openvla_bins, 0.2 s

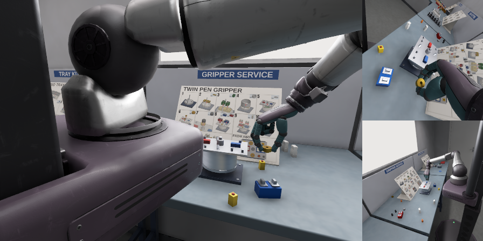R 262 80 577, -1 97 23, -92 -10 38, 19, tips 15 30 124, 23 65 125, 7 64 125, -10 41 58, -22 40 52. Base. Camera 311, 1 -97 -23

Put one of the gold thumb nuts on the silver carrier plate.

103 116 125 128 83 117 11 128 128 128 128 128 128 128 128 128 128 129 127 128 128 128 128 128 128
